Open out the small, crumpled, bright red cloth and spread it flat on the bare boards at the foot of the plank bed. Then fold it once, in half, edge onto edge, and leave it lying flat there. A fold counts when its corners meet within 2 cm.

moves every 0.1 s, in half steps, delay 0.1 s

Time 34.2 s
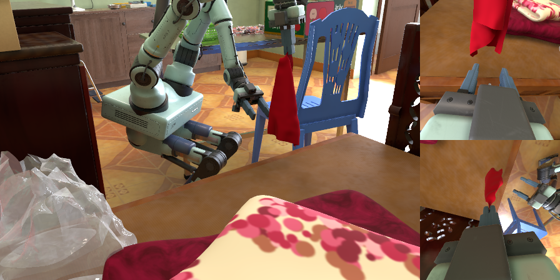C524 R559555530513599493424515563002e483517558 L542610548536540416408500461049e503518623

R503506490509574494500 L494502505
R503508490508574493500e505504494
R502506487508574493500 L496500502
R501506488508570493500
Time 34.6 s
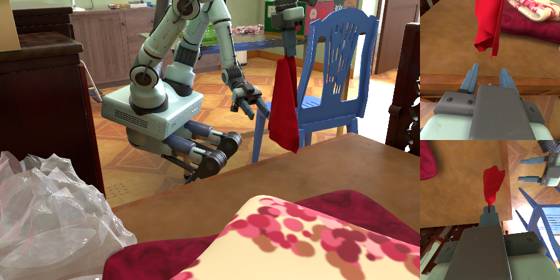C524 R559556528513599492459513590002e483517558 L541610548536541416408500460049e502518623

R500504493505550496500 L499500502
hold
hold
hold
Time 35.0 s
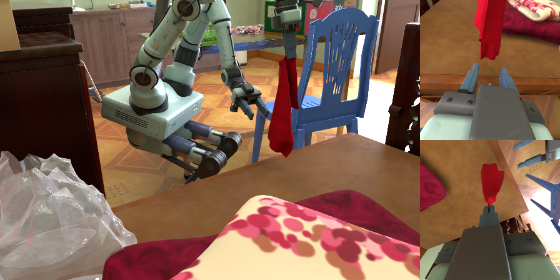C524 R560557527513599491490511599002e484518557 L540610549536541416408500460049e502518623

hold
hold
hold
hold
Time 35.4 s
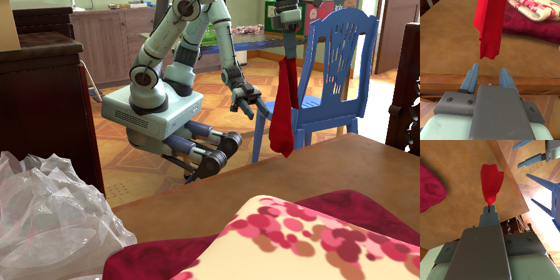C524 R560557527513599491491511599002e484518557 L540610549536541416408500460049e502518623

hold
hold
hold
hold
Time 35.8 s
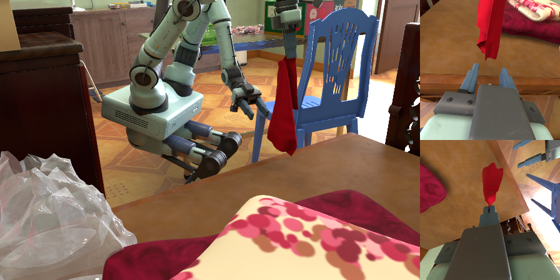C524 R560557527513599491491511599002e484518557 L540610549536540416408500460049e502518623

hold
hold
hold
hold
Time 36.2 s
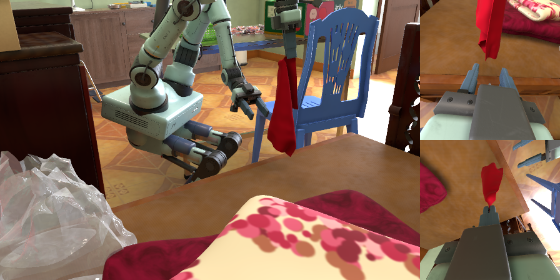C524 R560557527513599491491511599002e484518557 L540610549536540416408500460049e502518623

hold
hold
hold
hold
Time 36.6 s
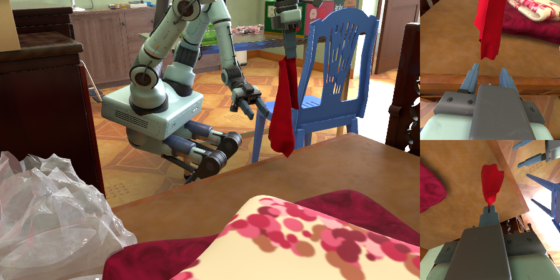C524 R560557527513599491491511599002e484518557 L540610549536540416408500460049e502518623

hold
hold
hold
hold
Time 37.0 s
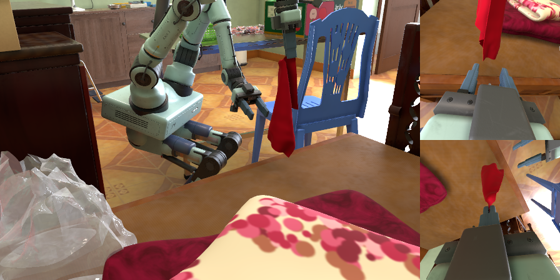C524 R560557527513599491491511599002e484518557 L540610549536540416408500460049e502518623

hold
hold
hold
hold
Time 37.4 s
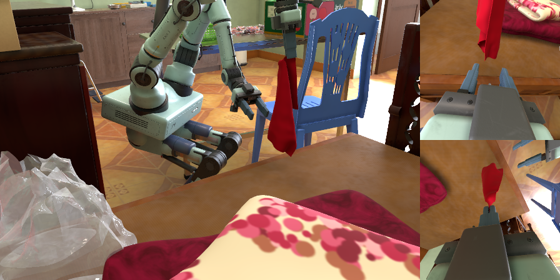C524 R560557527513599491491511599002e484518557 L540610549536540416408500460049e502518623

hold
hold
hold
hold
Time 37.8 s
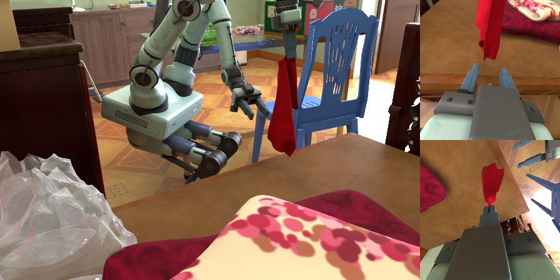C524 R560557527513599491491511599002e484518557 L540610549536540416408500460049e502518623

hold
hold
hold
hold
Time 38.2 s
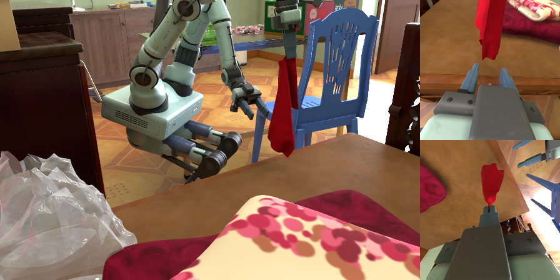C524 R560557527513599491491511599002e484518557 L540610549536540416408500460049e502518623

L520502490499520502497
L543506483497542500500e579528525
L565514477496558499500e605552527
L565524474494560498500e600568513
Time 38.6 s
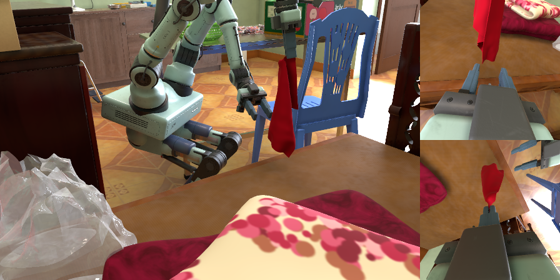C524 R560557527513599491491511599002e484518557 L544611546524539411404500474046e507520625

L543530460496548499500
L519530444500530500500
L504528435500514500500
L500524437500504500460
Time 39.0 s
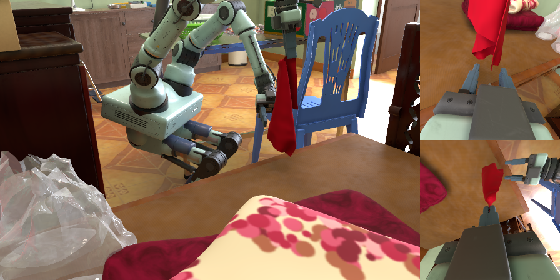C524 R560557527513599491491511599002e484517557 L551615539500538407400500500046e521531625

L501518458500500500460
L501508478500500500460
L499502494500500500487
L500500500
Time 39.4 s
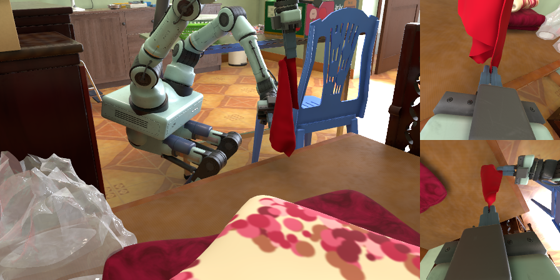C524 R560557527513599491491511599002e484518557 L551618532499538407400500501004e521536620

hold
hold
hold
L500500500
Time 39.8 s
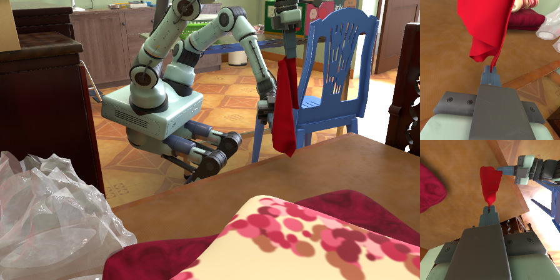C524 R559557527513599491491511599002e484517557 L551618532499538407400500501002e521536620

hold
hold
hold
R503508457500516490500 L487470488504496505500
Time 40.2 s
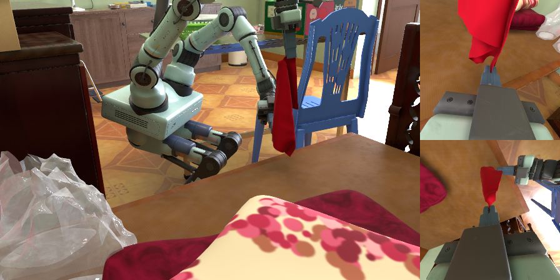C524 R559557527513599491491511599002e484517557 L551618532499538407400500501002e521536620

R505516414500530480500 L474438475506490512500
R502526378499540474500 L461416465510486517500
R501532373498538473500 L458418463511484518500e451438518
R499538376498536476500 L456430462511484518500
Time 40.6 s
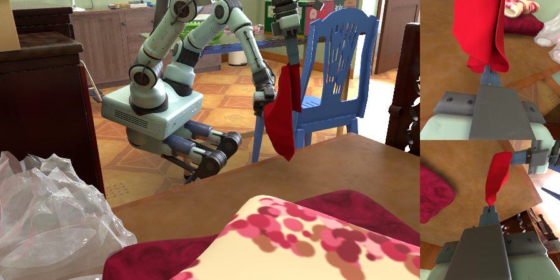C524 R560560513521597488508511599002e482518554 L546608528502541409400493495002e517530622

R495540378498532479500 L455442461512484517500
R491544386499528484500 L456458462511484516500
R490546394497524488500 L458470466509484514500
R486550402497520490500 L458478466508486513500
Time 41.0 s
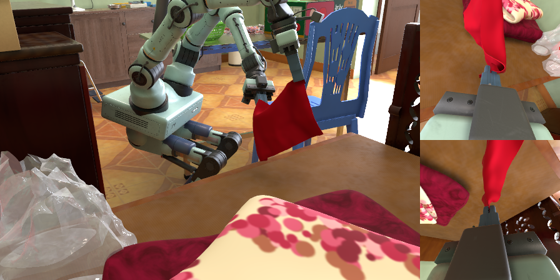C524 R559567492530594482528509596002e481522548 L539599521506548412402484485002e510522624

R486554406496518492500 L458482466508486513500
R486558409495518494500 L459484469508486513500
R485564414494516495500 L457488467506486512500
R484566418491514496500 L459490469506486512500
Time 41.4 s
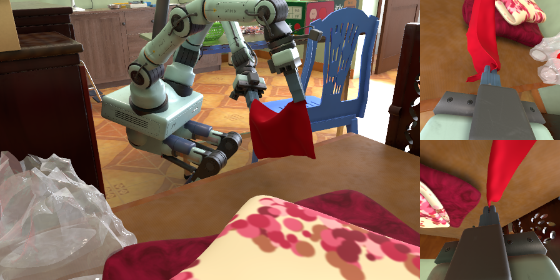C524 R556577476531592477539510592002e483529542 L531595516509552415406477475002e506521623

R483570420490514497500 L457492467506486512500
R481572423488512499500 L459492469506486512500
R482570428490510500500 L462496471506488509500
R486550449492506501500 L471498478502492507500
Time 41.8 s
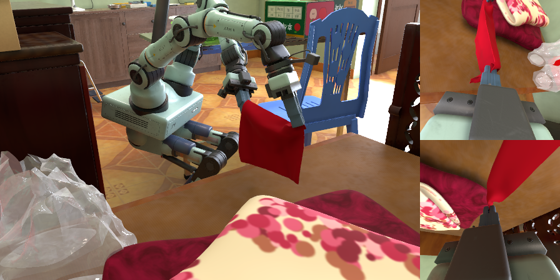C524 R553589462530590469546515588002e484536537 L524594510513556418410472467002e501520620

hold
hold
hold
hold
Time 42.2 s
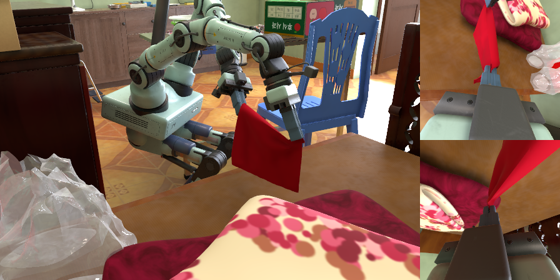C524 R551594458529589466547517586002e485540534 L521594508513557419411470464002e498521618

hold
hold
hold
hold
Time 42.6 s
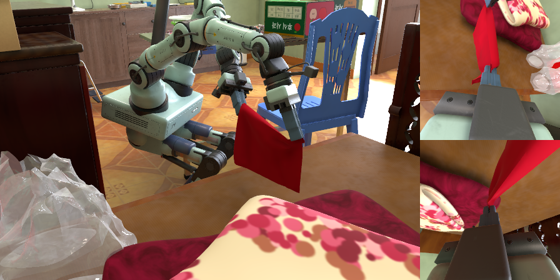C524 R551594458529589466547517586002e485540534 L521594508513557419411470465002e498521618

hold
hold
hold
hold
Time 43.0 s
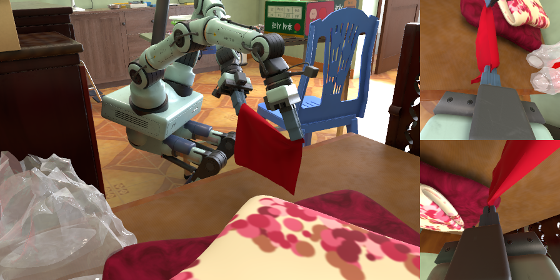C524 R551594458529589466547517586002e485540534 L521594508513557419411470465002e498521618

hold
hold
hold
hold
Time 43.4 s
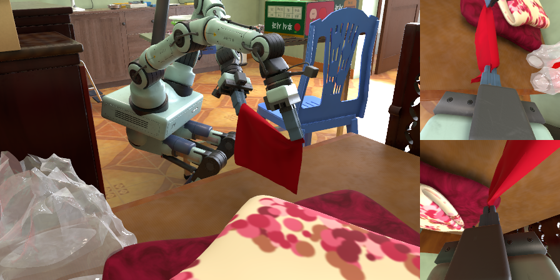C524 R551594458529589466547517586002e485540534 L521594508513557419411470465002e498521618

hold
hold
hold
hold
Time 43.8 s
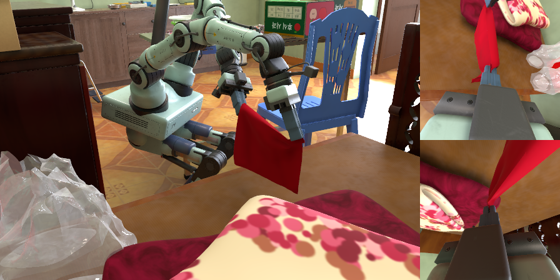C524 R551594458529589466547517586002e485540534 L521594508513557419411470465002e498521618

hold
hold
hold
hold
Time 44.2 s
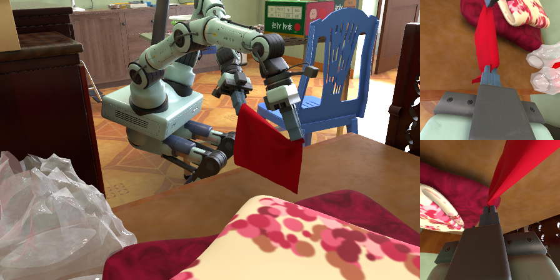C524 R551594458529589466547517586002e485540534 L521594508513557419411470465002e498521618

hold
hold
hold
hold
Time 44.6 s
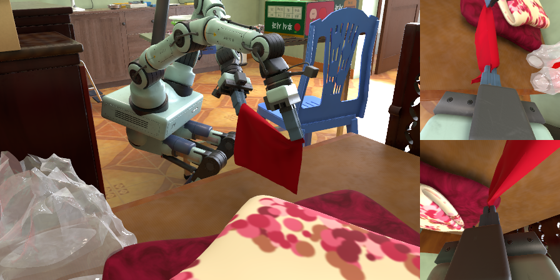C524 R551594458529589466547517586002e485540534 L521594508513557419411470465002e498521618

hold
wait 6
R480510483500502500500 L479508484
R461522468502504501500 L462522471
R458544463504504501500 L457544467503500500500
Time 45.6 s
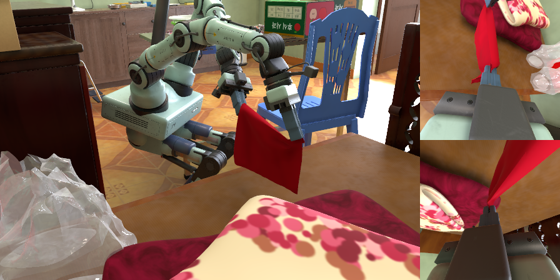C524 R551594457529589466547517586002e485540534 L521594508513557419411470465002e497521617

R472564474506502502500 L471564478507498500500
R494580491506500502500 L492578497513498500500
R511588506506500502500 L507588510517498500500
R531586519502500501500 L526586525521496498500
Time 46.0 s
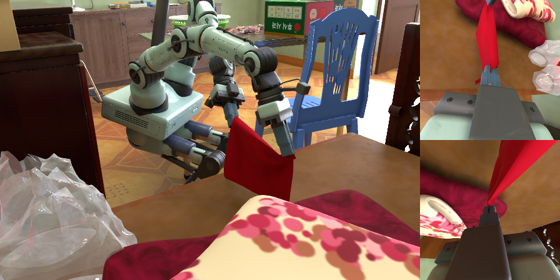C524 R545604453528591468548515586002e483544531 L515604504514560421412472463002e491526610

R547582528497500500500 L542582534525496497500
R559574537494500501500 L556574542526494495500
R564568541 L563568545528494493500
R570564543497498498500 L568564546529494495500
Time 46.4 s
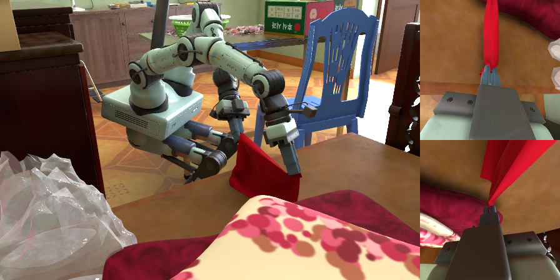C524 R552618456527591468548516586002e488551531 L521618509517570431412479458002e497532608

R573564543498496493500 L569564548531496496500e574540511
R573564543497494488500 L571564549532496497500e576546515
R573560546496492485500 L571560549531496499500e569550512
R567556544494492485500 L566556545530496500500
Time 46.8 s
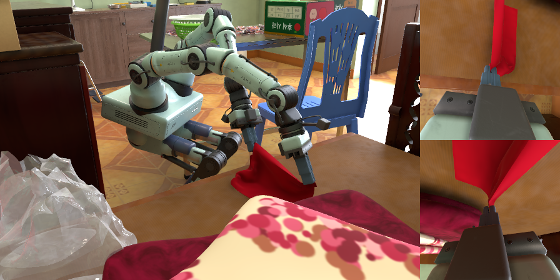C524 R564629464531589467547516587002e495558534 L533629517521581445413490452002e508538609

R563552540492492487500 L561552541526496502500
R559552537491492486500 L557552541523498503500
R556548532491492488522 L553548535520498503522
R539534525494494491500 L538534526515500504500
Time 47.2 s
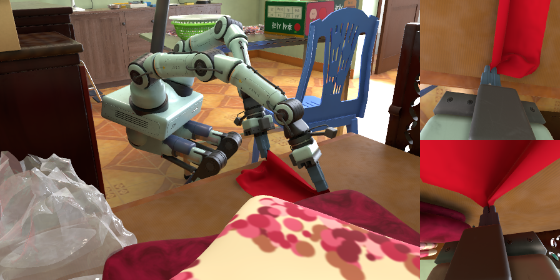C524 R576639471539585465544516588002e499564537 L544639524522589459414498449002e517547610

R522514514496496495500 L522518514
R510500513 L517506510
R513496522 L522504514
R521498526500500497500 L531504519
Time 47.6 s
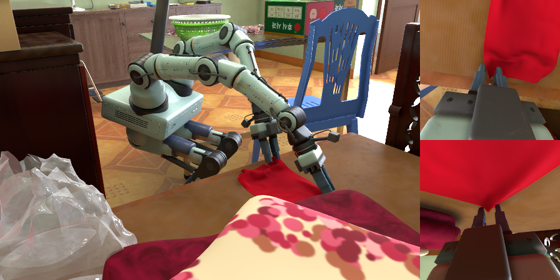C524 R581643474544582464542516589024e501567539 L550643528520591465414500449024e521552611

R526500525500498493500e513498520 L533506520
R532502521498498489500 L534504521
R534498521498498489500 L533498520
R528482516502498491500 L528480516
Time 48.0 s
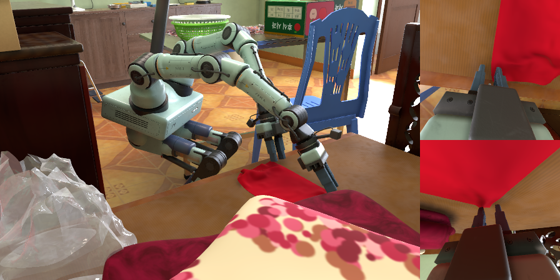C524 R585643478547581464542515589024e503566542 L555644531520591465414500449024e524552613

R517460510505498494500 L516460509
R498432499506498502500 L497434498
R480420487502496511504 L480420487500500500504
R467438475487478523500e492466501 L463440477
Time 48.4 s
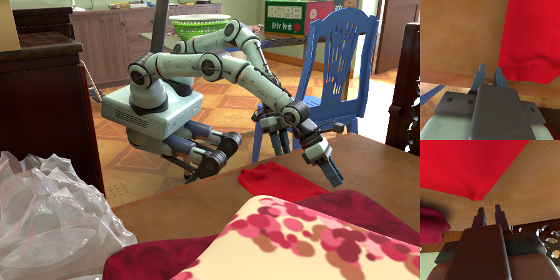C524 R589637480550579466542512590024e503564542 L559638533520591465414500449024e526549616

R457472467470454533500e489478494 L455472471498502499500
R455498463461434538500 L451500468497502498500
R453506462457426540500 L451508465497504498500
R452506461457426540500 L451508465497504498500
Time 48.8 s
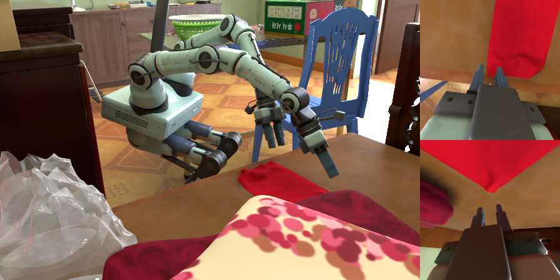C524 R582630476544583466518529594028e501559542 L552631528521591464413500450028e522545615

R453508462457424540500 L451508465497504498500
R455506461460424540500 L449508464497504498500
R453506459461424541500 L448508466497504498500
R453506462463424542500 L451508465496504499500
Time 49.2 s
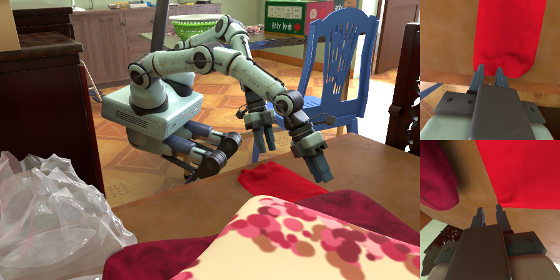C524 R573631468539585464462551577028e497558536 L542633522521590461412500452028e515546609

R453506462463424542500 L451510465496504499500
R453506462463422542500 L451508465496504499500
R453506462465422543500 L448508466497504498500
R455506461466422545500 L450508467497504498500
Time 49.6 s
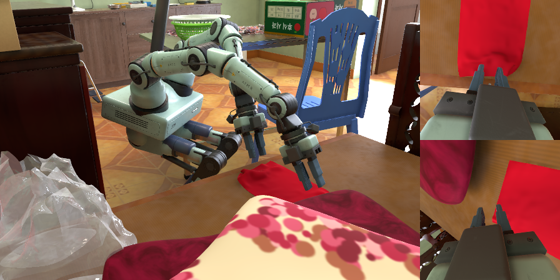C524 R566632462535586462425550544028e494558534 L534634517521589459411500454028e512547606

R455508461466422545500 L450508467497504498500
R453508462469422544500 L451510465497504498500
R453508462469422544500 L451508465497504498500
R453506462471422545500 L449510464497504498500
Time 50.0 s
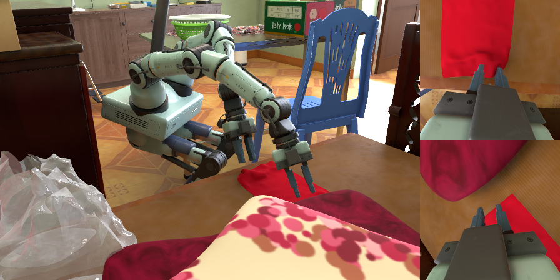C524 R558633456530587460405530495028e490559530 L525635511521588457410500456028e506549602

R456506462472426544500 L453508467
R469504474481448531500 L465506476498502499500
hold
R495500496498492506500
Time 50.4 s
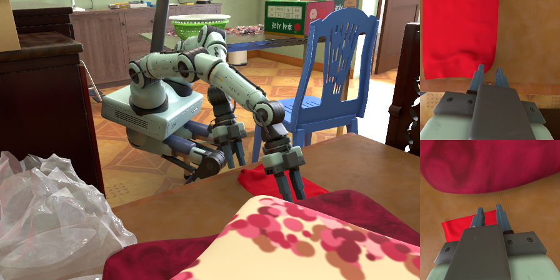C524 R550634450525587458412503452028e487560527 L517637505521587455409500458028e500552598

hold
hold
hold
L502502501500522500472
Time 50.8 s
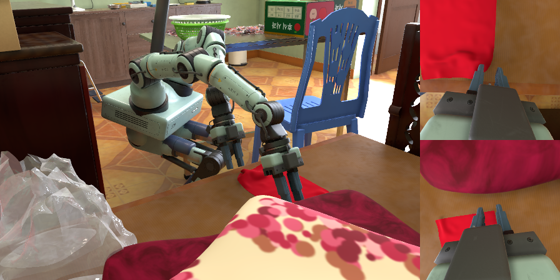C524 R550634449524588458414500449028e487561527 L517637505521587455409500458028e500552598

L503506500500542500500
L509516502500558500500
L512526501499558502500
L512534501499544502500
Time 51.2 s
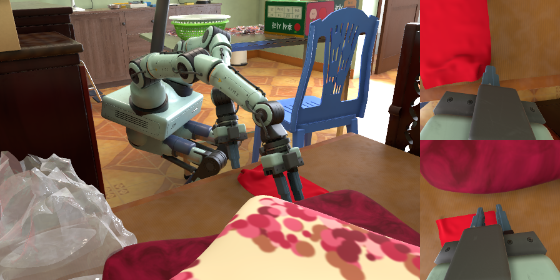C524 R550634449524588458414500449028e487561527 L517638505512587452403500476000e506554600

L510538500497528500500
L504534501
L504528501
hold
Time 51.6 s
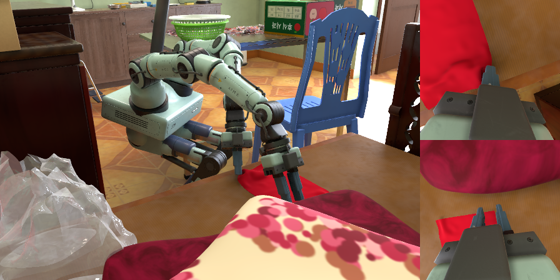C524 R550634449524588458414500449028e487561527 L519644505502586450400500497000e514562603

L500510500500498500500
L496508502503486500500
L489508502503472500500
L483508500503460500500
